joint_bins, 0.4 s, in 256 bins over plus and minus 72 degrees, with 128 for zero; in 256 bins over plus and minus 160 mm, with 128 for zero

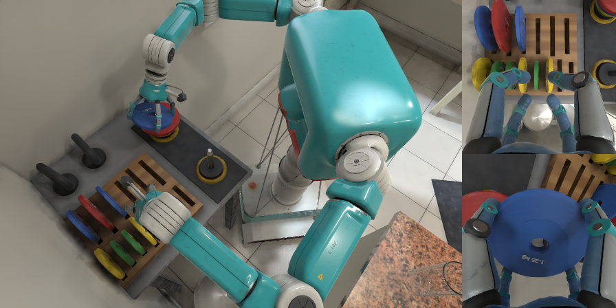R joints 84 36 -62 87 77 -77 50, 557 -49 942, 28 27 -92, 90 24 35, 119, tips 0 -67 124, 67 0 124, 0 65 123, -65 0 124. L joints 59 63 -32 99 -93 80 -50, 550 267 988, 36 -39 -85, -12 -92 37, 35, tips 0 24 123, 24 0 123, 0 -24 123, -24 0 123. Torso joints 378. Base. Camera 382 499 1670, -7 -47 -88, -99 11 2

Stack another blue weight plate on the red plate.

133 125 124 109 141 108 112 211 128 128 128 129 128 127 128 129 128 128 128 127 121 127 125 114 128 123 111 71 128 128 128 128 128 128 128 128 128 128 128 128 128 128 128 128
